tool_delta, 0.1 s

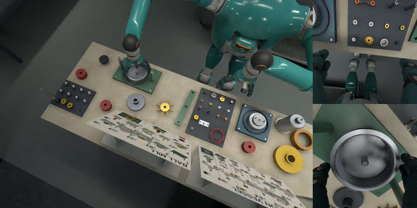R -108 860 503, 1 100 0, 93 -1 36, 126, tips 0 -75 146, 12 74 147, -12 74 147. L 379 778 364, 0 100 0, -94 0 34, 126, tips 0 75 145, 12 -74 147, -12 -74 147. Base. Camera 917, 0 94 34, 100 0 0

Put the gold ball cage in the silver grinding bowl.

R500500495500500500500t500500500i500499500m500500500 L500500500
